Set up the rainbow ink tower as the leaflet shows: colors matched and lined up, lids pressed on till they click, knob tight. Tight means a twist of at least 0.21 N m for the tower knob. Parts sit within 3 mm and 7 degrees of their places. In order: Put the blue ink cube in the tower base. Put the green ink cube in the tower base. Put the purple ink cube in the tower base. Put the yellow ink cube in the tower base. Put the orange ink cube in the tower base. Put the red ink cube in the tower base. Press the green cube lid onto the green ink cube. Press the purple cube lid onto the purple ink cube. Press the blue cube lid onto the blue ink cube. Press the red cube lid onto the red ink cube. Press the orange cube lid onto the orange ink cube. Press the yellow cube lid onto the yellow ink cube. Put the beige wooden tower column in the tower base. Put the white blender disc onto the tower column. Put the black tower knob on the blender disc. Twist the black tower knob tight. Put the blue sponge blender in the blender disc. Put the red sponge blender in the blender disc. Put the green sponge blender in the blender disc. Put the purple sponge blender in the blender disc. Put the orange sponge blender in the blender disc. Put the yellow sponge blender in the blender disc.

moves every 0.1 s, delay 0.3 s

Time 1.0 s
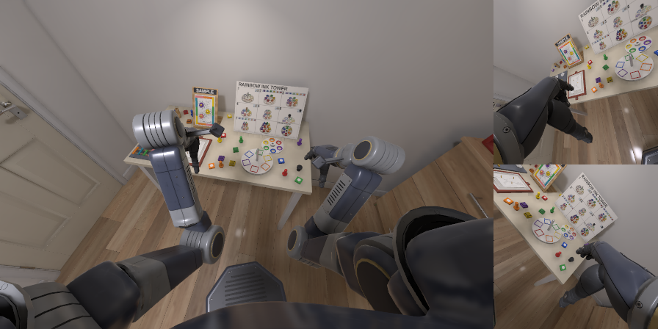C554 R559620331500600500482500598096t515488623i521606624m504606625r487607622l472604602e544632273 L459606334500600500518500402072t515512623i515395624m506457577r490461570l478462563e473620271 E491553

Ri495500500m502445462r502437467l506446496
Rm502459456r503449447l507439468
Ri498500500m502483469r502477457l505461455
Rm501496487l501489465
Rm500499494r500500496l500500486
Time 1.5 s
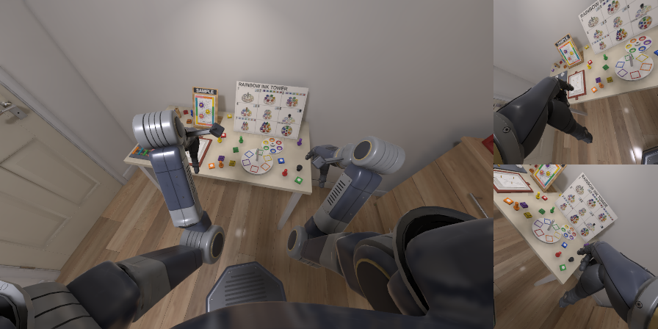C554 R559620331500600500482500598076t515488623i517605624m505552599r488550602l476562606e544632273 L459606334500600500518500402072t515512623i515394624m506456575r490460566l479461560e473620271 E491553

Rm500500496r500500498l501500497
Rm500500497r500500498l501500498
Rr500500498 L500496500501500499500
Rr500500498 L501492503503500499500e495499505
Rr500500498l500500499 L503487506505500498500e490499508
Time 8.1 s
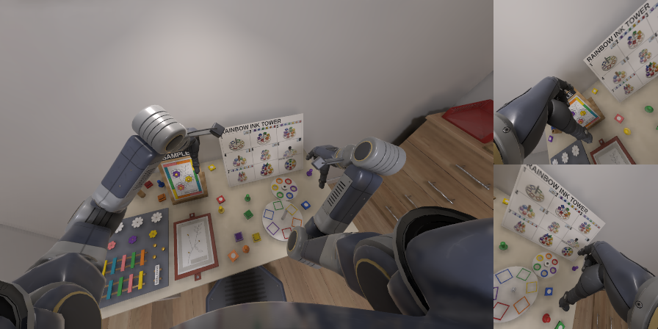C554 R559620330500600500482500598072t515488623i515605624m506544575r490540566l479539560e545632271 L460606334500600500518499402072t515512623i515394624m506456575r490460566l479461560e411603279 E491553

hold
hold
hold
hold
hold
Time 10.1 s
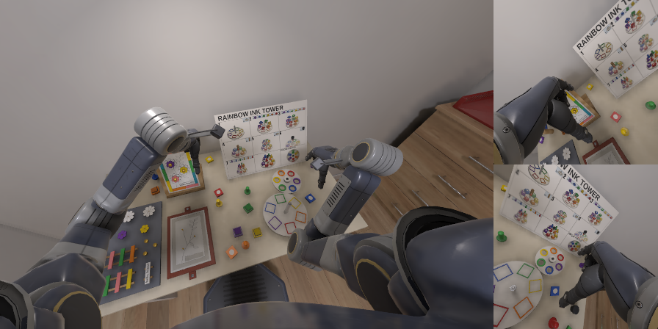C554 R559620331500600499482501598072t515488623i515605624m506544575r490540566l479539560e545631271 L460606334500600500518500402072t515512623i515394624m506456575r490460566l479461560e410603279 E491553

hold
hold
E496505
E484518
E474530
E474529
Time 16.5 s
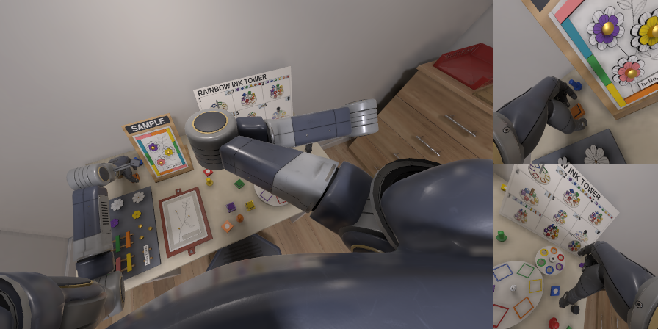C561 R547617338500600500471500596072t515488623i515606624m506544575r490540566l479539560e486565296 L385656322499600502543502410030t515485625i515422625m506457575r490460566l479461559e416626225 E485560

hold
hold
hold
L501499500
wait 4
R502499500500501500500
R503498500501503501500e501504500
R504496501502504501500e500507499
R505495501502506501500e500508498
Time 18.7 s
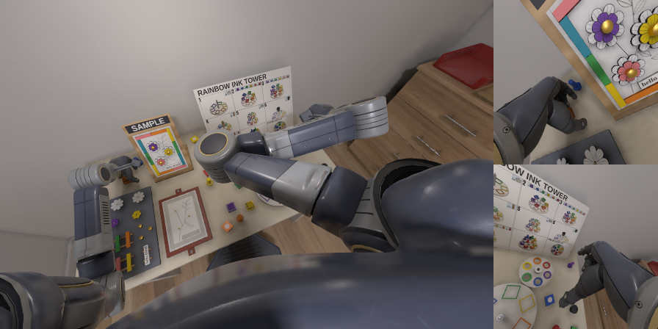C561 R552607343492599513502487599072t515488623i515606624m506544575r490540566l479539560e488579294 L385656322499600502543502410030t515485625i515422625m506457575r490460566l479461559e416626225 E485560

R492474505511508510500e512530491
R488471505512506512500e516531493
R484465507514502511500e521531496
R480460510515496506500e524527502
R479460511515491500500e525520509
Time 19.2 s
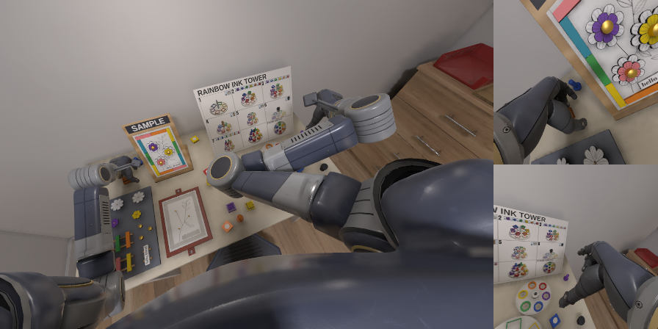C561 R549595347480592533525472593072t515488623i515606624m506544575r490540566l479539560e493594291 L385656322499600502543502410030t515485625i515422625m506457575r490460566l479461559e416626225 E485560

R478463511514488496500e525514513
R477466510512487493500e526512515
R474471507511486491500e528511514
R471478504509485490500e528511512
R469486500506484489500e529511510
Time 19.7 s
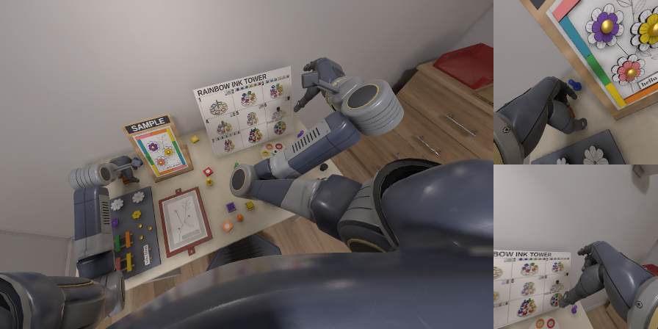C561 R537574353469579553519450585072t515488623i515606624m506544575r490540566l479539560e506607294 L385656322499600502543502410030t515485625i515422625m506457575r490460566l479461559e416626225 E485560

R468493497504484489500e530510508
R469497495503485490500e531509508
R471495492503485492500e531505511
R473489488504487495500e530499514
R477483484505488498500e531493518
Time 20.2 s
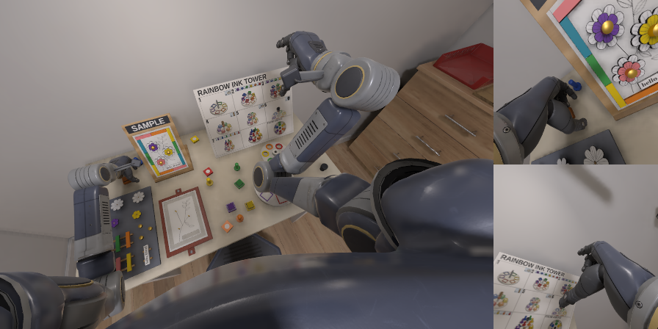C561 R521563355469578555485439577072t515488623i515606624m506544575r490540566l479539560e521612300 L385656322499600502543502410030t515485625i515422625m506457575r490460566l479461559e416626225 E485560

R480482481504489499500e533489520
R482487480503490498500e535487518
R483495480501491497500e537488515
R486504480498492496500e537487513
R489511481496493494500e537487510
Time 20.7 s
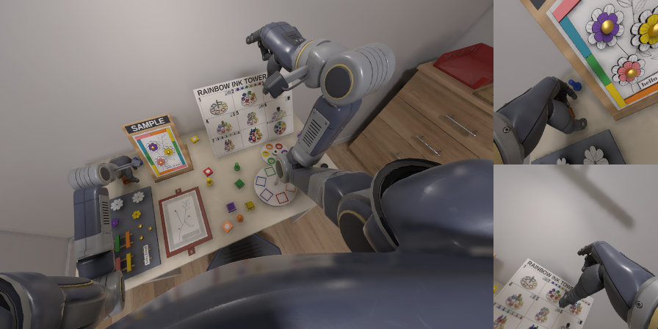C561 R506558347464577553461436567072t515488623i515606624m506544575r490540566l479539560e538611310 L385656322499600502543502410030t515485625i515422625m506457575r490460566l479461559e416626225 E485560

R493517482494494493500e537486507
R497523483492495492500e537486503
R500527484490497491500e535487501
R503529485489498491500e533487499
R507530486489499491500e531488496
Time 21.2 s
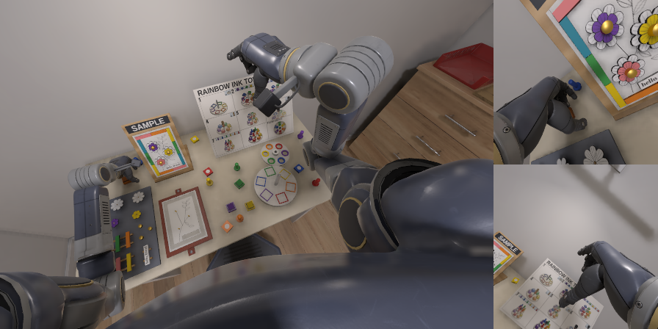C561 R498562337466583544446444563072t515488623i515606624m506544575r490540566l479539560e558603317 L385656322499600502543502410030t515485625i515422625m506457575r490460566l479461559e416626225 E485560

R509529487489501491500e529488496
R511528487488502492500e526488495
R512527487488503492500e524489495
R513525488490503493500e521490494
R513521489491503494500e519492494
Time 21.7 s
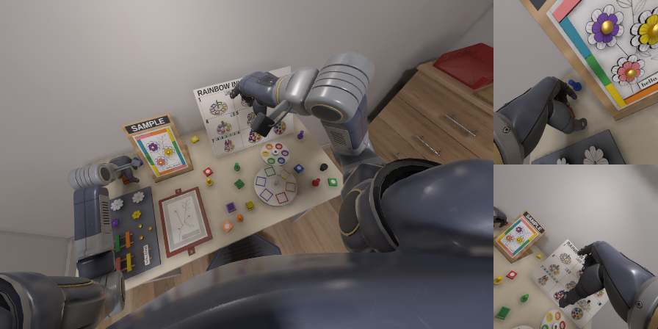C561 R501579329481595526436468570072t515488623i515606624m506544575r490540566l479539560e576596316 L384656322499600502543502410030t515485625i515422625m506457575r490460566l479461559e416626225 E485560

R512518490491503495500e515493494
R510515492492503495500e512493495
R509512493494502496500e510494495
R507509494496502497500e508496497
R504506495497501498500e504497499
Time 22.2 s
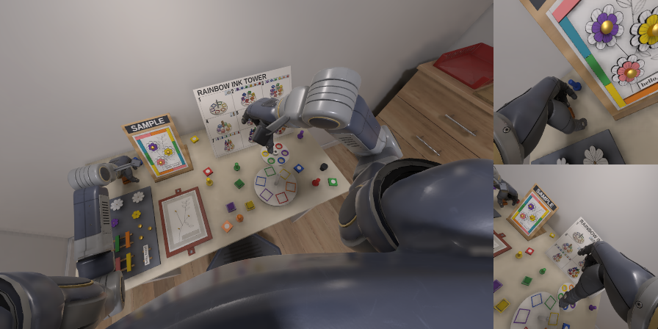C561 R508592322495600507438491578072t515488623i515606624m506544575r490540566l479539560e587591313 L384656322499600502543502410030t515485625i515422625m506457575r490460566l479461559e416626225 E485560

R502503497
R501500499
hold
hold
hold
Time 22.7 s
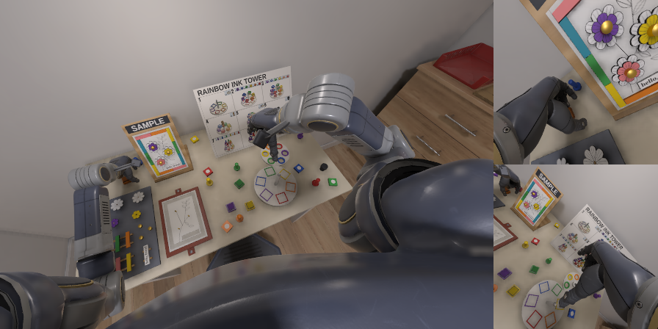C561 R511597319500600500440500580072t515488623i515606624m506544575r490540566l479539560e591589311 L384656322499600502543502410030t515485625i515422625m506457575r490460566l479461559e416626225 E485560

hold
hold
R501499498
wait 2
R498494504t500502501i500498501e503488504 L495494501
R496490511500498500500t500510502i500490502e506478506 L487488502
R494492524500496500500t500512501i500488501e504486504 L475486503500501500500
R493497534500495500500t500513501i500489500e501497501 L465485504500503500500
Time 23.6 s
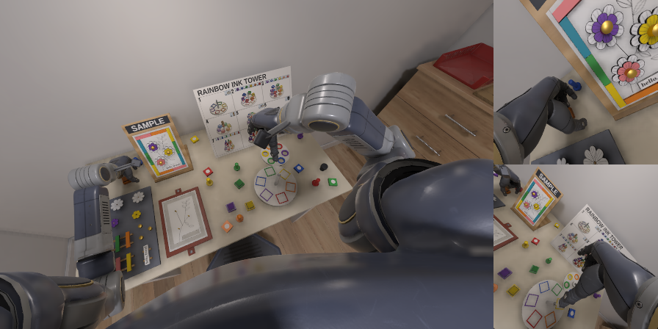C561 R512597319500600500440500580072t515488623i515606624m506544575r490540566l479539560e591589311 L384656322499600502543502410030t515485625i515422625m506457575r490460566l479461559e416626225 E485560

R493499529500495500500 L457481505500504500500
R496500516i500491500 L453479504501504500500
R498500505501499501500t500503498i500488500 L451484505501503500500
R500499500t500507499 L451492507501503500500e473474515
Rt500510500i500496500 L458506510501503500500
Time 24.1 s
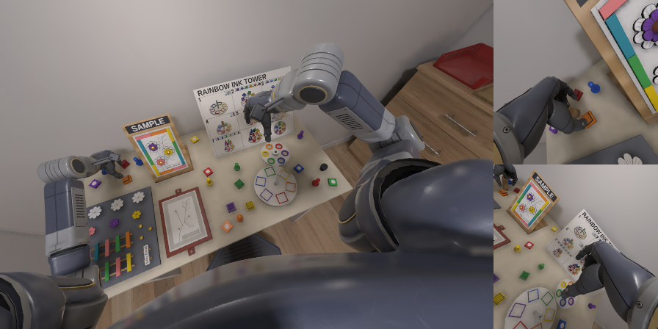C561 R508594332501600499435501576049t515503626i516590625m506544575r490540566l479539560e592583313 L369648324499600501540502408030t515485625i515422625m506457575r490460566l479461559e404618228 E485560

Rt500502500i500497500 L466517512500502500500
Rt501511499i501486498m500500498r500500498l500500498 L478522510500502501500
Rt500503500i500499500m500500499r500500499l501500500 L487522506
Rt499500500i499502500 L494517502
Rt499499500i499507500m500500501r500500501l500500501 L499511500
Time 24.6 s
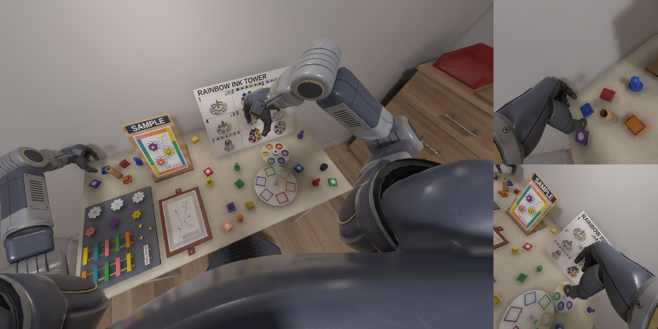C561 R507594334500600500434500575035t515512625i516579626m506544575r490540566l479539560e592584314 L345648329500600502534502406030t515485625i515422625m506457575r490460566l479461559e392606237 E485560

L501506499
Ri500502500
hold
hold
hold
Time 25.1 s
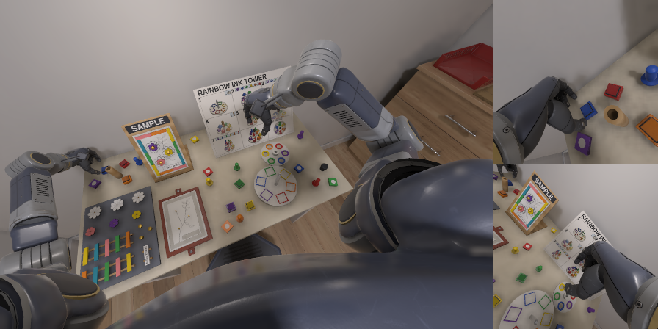C561 R508594334500600500434500575031t515515624i515577625m506544574r490540566l479539560e592584313 L341656331499600502533502406030t515485625i515422625m506457575r490460566l479461559e392605240 E485560

L505506498500494500500
L508512498500489500500
L507508499500492500500
L503501500500497500500
hold
hold
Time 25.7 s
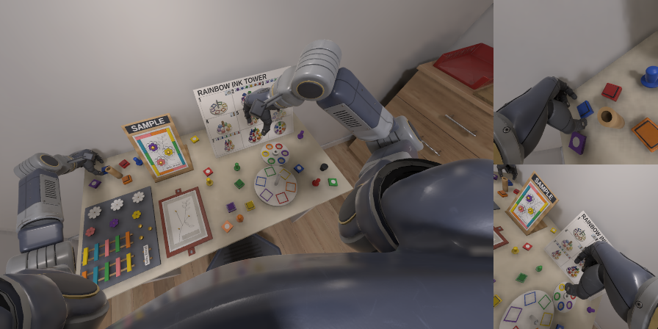C561 R508594334500600500434500575031t515515624i515579625m506544574r490540566l478539560e592584313 L342659330499600502541502409030t515485625i515422625m506457575r490460566l479461559e394608239 E485560

L500507499t500495500i500504500
L501514499i500505500
L501510499t500495500i500505500
Lt500495500i500505500
L500500499i500505500
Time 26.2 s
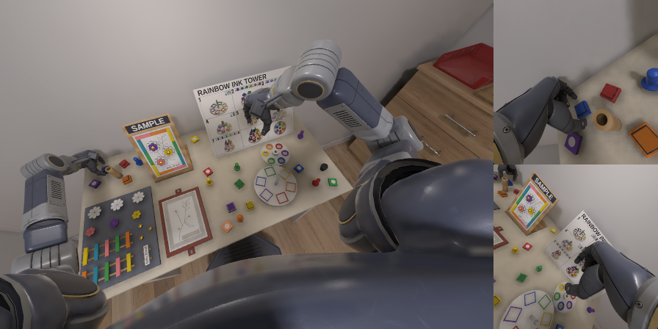C561 R507594334500600500434500575031t515515624i515579625m506544574r490540566l478539560e592584313 L343661331499600502544502410029t515484625i515422625m506457575r490460566l479461559e395609240 E485560

Lt500495500i500505500
Lt500494500i500506500
Lt500494500i500506500
Lt500497499i500502499
Lt500493498i501506498m500500499r500500499
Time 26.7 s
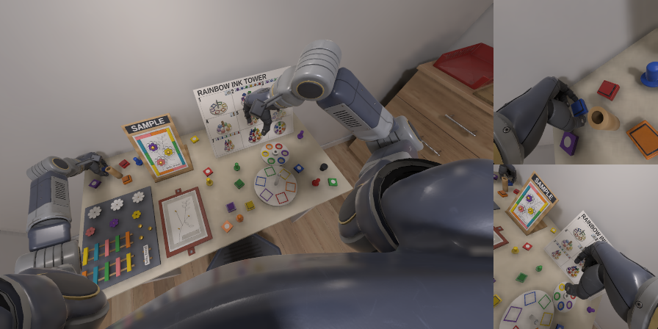C561 R507594334500600500434500575031t515515624i515579625m506544574r490540566l478539560e592584314 L343663331499600502543502410020t515478625i515430626m506457575r490460566l479461559e395609240 E485560

L501499499t500488497i501510497m500500497r500500497l500500498
L501491499t500486497i501511497l501500497
L501481499t501487497m500500497r500500497
L505469497m500500497r500500497l501499497e493495493
L512462493500501500500i502511497m500500497r500500497e494496488
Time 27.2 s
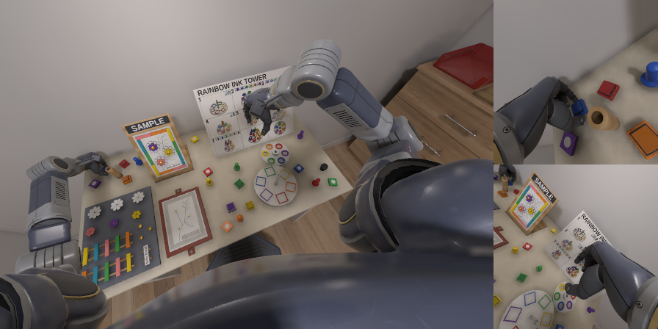C561 R507594334500600500434500575031t515515624i515579625m506544574r490540566l478539560e592584313 L343663330499600502543502410017t515476624i515433625m506456573r490460565l479461558e395609240 E485560

L524462488500503499500m500500497r500500497l500500498e499502484
L535466484500504498500m500500497r500500497l500500498e504507482
L543474482499504498500e509511481
L549481481499505499500m500500497r500499497l500499498e513514483
L552488483499505499500e515515485
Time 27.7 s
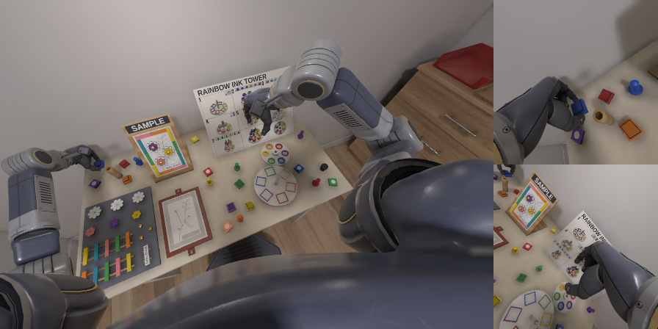C561 R508594334500600500434500575031t515515624i515579625m506544574r490540566l478539560e592584313 L350646327499600502541502409016t515475624i515432625m506456568r491460560l479460554e394609234 E485560

L552492485499505498500m500500497
L553495486499506497500m500499498r499499499l500499499
L554498486498506498500
L554499487498506498500
L554498489499506498500r500498499e519511496
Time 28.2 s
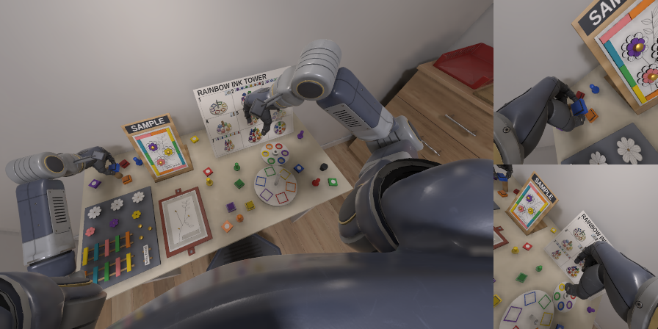C561 R507594334500600500434500575031t515515624i515579625m506544574r490540566l478539560e592584314 L377637319501600502533501406016t515475624i515432625m506456564r491459557l479459552e402617225 E485560

L554498490499506498500e517509497
L554498491498506498500
L553499492498506498500
L552500494499506498500
L553500495499506498500
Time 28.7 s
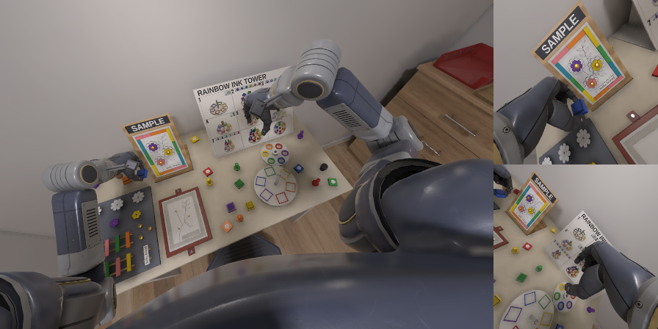C561 R507594334500600500434500575031t515515624i515579625m506544574r490540566l478539560e592584314 L406637313504600500523499403016t515475624i515432625m506455563r490457556l478458551e413624221 E485560

L554499495499507499500e510504507
L554500497499507499500e505502510
L553501499499506498500e503501514
L553502500499506498500e501500518
L553503500499506498500e499499522
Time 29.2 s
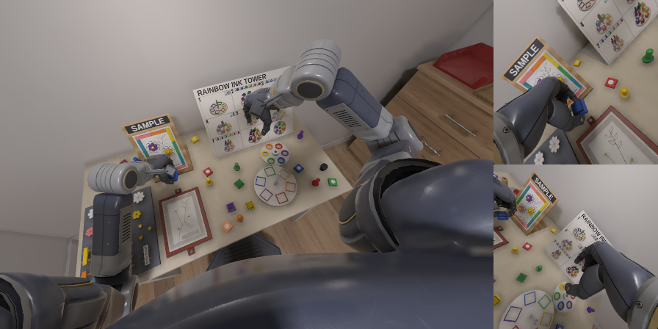C561 R507594334500600500434500575031t515515624i515579625m506544574r490540566l478539560e592584314 L436636311506600497511496401016t515475624i516432625m506455563r490457556l478458551e423629224 E485560

L554504500499506499500e500498525
L553505501499505499500e501496528
L553505501499505498500t502489497e502495532
L553505501499506498500e504494536
L553506503499506499500e508492538
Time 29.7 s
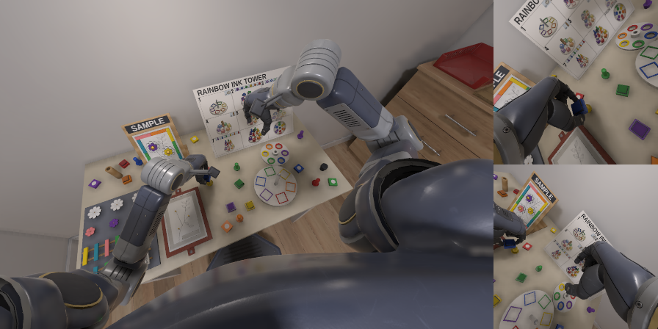C561 R507594334500600500434500575031t515515624i515579625m506544574r490540566l478539560e592584314 L466638312508599494499494400016t515475624i516432625m506455563r490457556l478458551e423629234 E485560

L552508505499505499500e512490537
L551511506500505498500e516491534
L549514506500505498500e518492530
L544517505500504498500e519493523
L537519505500503499500
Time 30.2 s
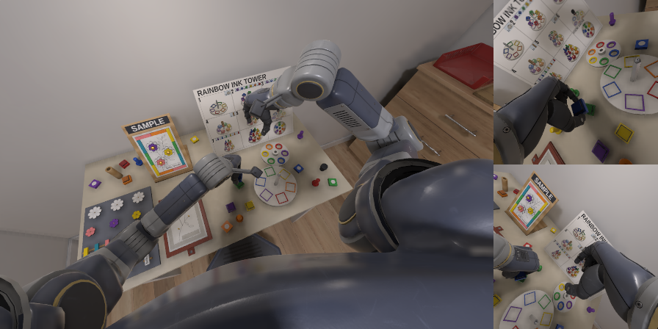C561 R507594334500600500434500575031t515515624i515579625m506544574r490540566l478539560e592584313 L495642315509599490490491401017t516476624i516433625m506455563r490457556l478458551e426624254 E485560

L526521504500503499500
L516521502
L507517501500501499500
L502511500500501499500
hold
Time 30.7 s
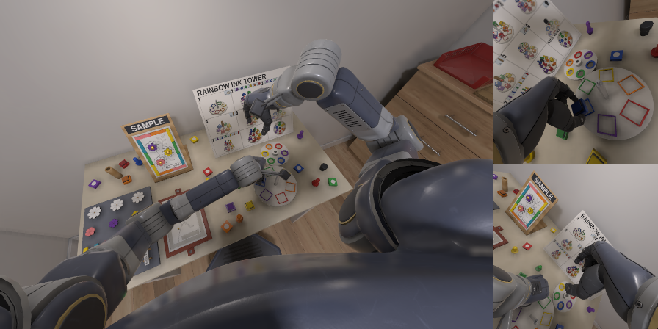C561 R507594334500600500434500575031t515515624i515579625m506544574r490540566l478539560e591584313 L515653319510599488483490402017t516476624i516433625m506455563r490457556l478458551e435621266 E485560

L499501499
hold
hold
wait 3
L498499499
hold
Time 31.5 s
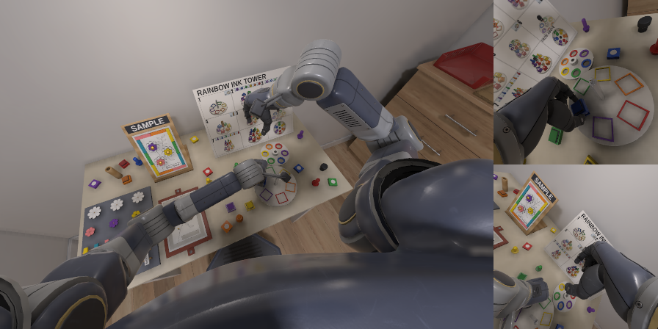C561 R507594334500600500434500575031t515515624i515579625m506544574r490540566l478539560e591584313 L516657319510599488482490402017t516476624i516433625m506455563r490457556l478458551e436622265 E485560

hold
L499500498
hold
hold
L499501499501500501500
L498503499501501502500
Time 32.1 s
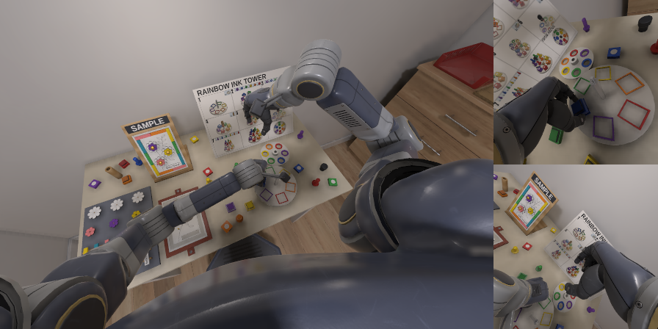C561 R507594334500600500434500575031t515515624i515579625m506544574r490540566l478539560e591584313 L516657319510599488482490402017t516476624i516433625m506455563r490457556l478458551e436622265 E485560

L497502502
L495500505501500501500
L496501502503500502500
L499502498506500504500
L500503496509500506500
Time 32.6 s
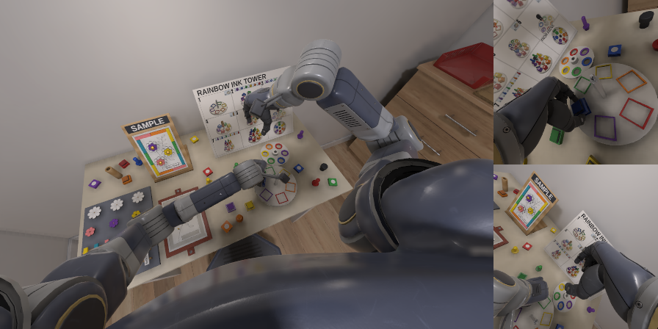C561 R507594334500600500434500575031t515515624i515579625m506544574r490540566l478539560e591584313 L515658320508599489481491402017t516476624i516433625m506455563r490457556l478458551e436622265 E485560

L501503496510500507500e503500500
L500502496507500504500e502499501
L499501498
Lt499488498
hold
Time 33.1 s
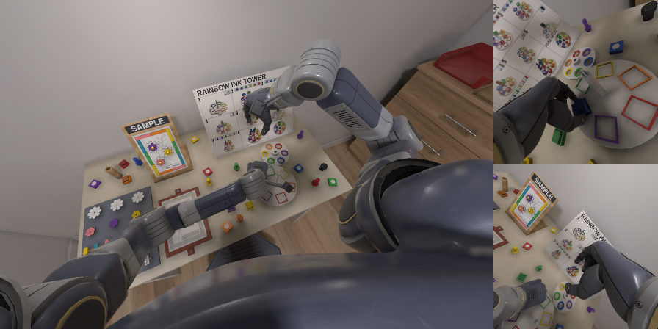C561 R507594334500600500434500575031t515515624i515579625m506544574r490540566l478539560e591584314 L515659320499600502481502402017t517476624i516433625m506455563r490457556l478458551e437622265 E485560

R500498500 Lt499491498i500508498
R501493503 L499501499t500497499i500503499
R503490509 Lt500501500i500499500
R508495522 L499500499t500502500i500498500
R513502534 L500497499t500503500i500497500
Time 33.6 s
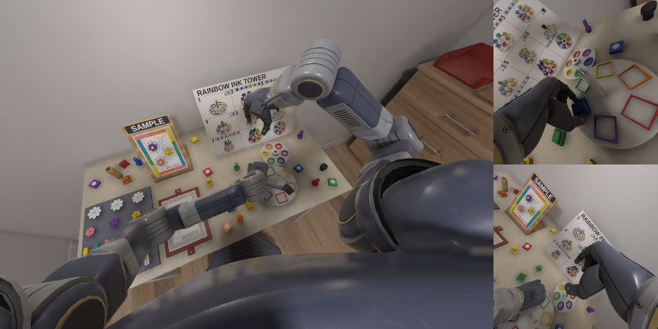C561 R507593334500600500434500575031t515515624i515579625m506544574r490540566l478539560e591584314 L515659320499600503481503402017t516476624i515433625m506455563r490457556l478458551e437622265 E485560

R516504539 L500491499t500504500i500496500
R517503538 L499484498500501500500t499506500i500493500m500501505r500502504l500501501
R512504528e504500497 L492482497500507500500t499505500i500493500m500500506r500501503l500502505
R505505515 L483483497500513500500m500500506r500502507l500501504
R501503505 L478488499500516499500m500500506l500501503
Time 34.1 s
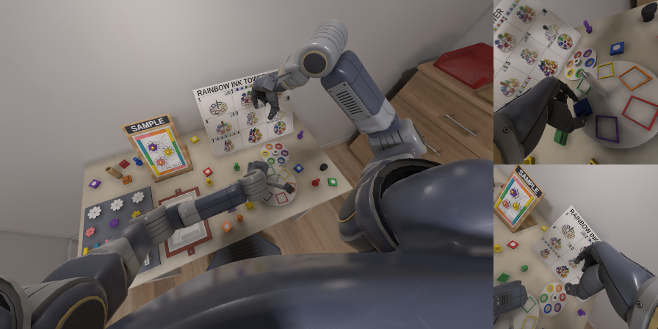C561 R514593351500600500434500575031t515515624i515579625m506544574r490540566l478539560e593584312 L515657319499600503481503402023t517480624i515428625m506455563r490457556l478458551e437622265 E485560

L477493501500516499500t499501500m500501505r500500504l500500502
L478497500500516500500r500500502e474496490
L479500497500517500500r500500502l501500502
L478503495499517499500
L477505493499516499500r500500502l500500502
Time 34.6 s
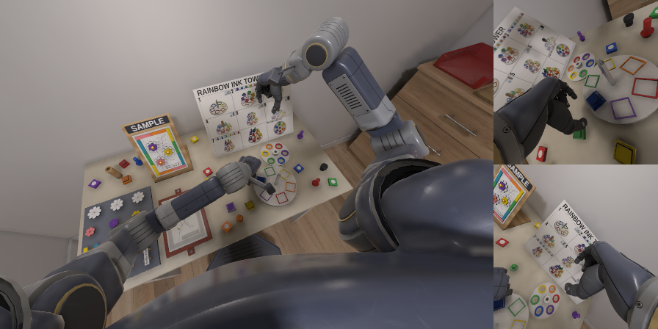C561 R516594357500600500434500575031t515515624i515579625m506544574r490540566l478539560e594584311 L505650319500600503457503410030t515484624i515422625m506457573r490459564l478460556e427622260 E485560

L479507493500514500500l500500502
L483510494500511500500
L490509497499507500500
L497507499499504500500
L500504500
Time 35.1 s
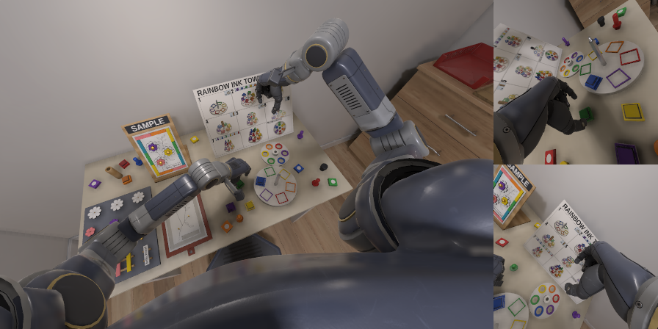C561 R516595357500600500434500575031t515515624i515579625m506544574r490540566l478539560e595585311 L494654316502600503433503426030t515485624i515422625m506457574r490459566l478460559e414620252 E485560

hold
hold
hold
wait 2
L499509501500499500500t500496500i500504500
L498519502t500495500
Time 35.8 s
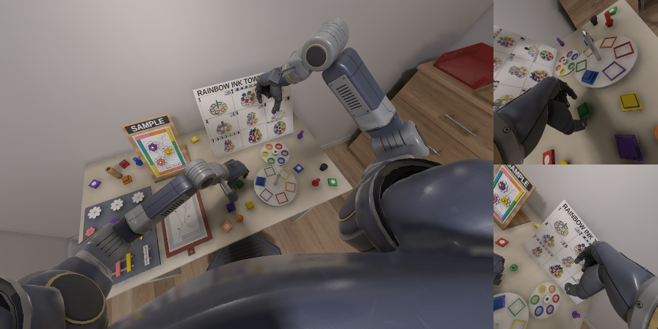C561 R516595357500600500434500575031t515515624i515579625m506544574r490540566l478539560e595585311 L493656316502600501429502430030t515485624i515422625m506457574r490459566l478460559e412619251 E485560

L498518501
L499511499t500496500i500504500
Lt500496500
L499501498i500503500
Lt500496500i500503500
